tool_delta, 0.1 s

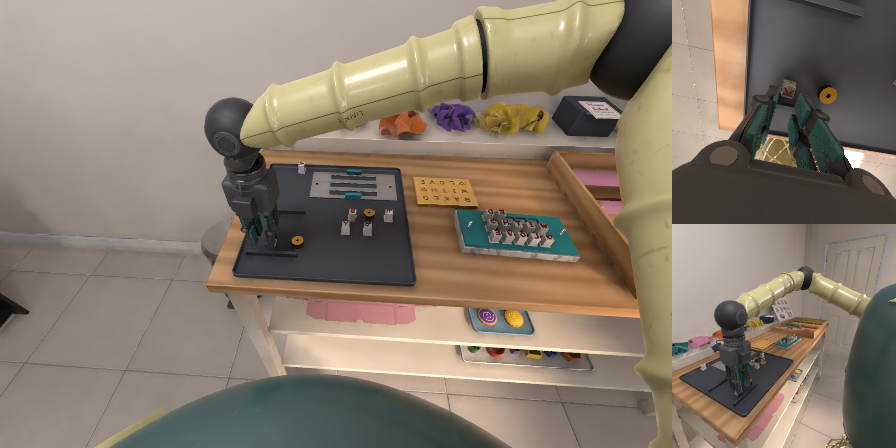R -147 453 399, 0 100 0, 99 0 -15, 23. Camera 1353, 0 73 68, 100 0 0

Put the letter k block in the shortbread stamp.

R505500516500500498500
